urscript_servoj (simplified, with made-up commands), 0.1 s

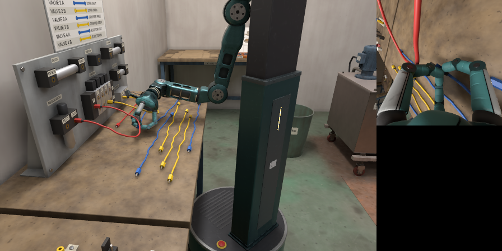R joints -47 5 97 83 -77 97, 196 427 844, -33 64 -69, 45 -54 -71, 5, tips 0 1 129, 13 8 138, -14 8 138. Torso joints 636. Base. Camera -690 864 1290, 71 -56 -42, -62 -78 -2
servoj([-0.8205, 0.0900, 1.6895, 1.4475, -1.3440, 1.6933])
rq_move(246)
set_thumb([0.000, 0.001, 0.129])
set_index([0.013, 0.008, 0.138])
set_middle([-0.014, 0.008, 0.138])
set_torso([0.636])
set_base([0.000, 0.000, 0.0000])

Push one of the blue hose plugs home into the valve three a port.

servoj([-0.8292, 0.1566, 1.6018, 1.4184, -1.4164, 1.7457])
rq_move(255)
set_thumb([0.000, -0.001, 0.133])
set_index([0.005, 0.003, 0.130])
set_middle([-0.004, 0.003, 0.131])
set_base([0.000, 0.000, -0.0003])
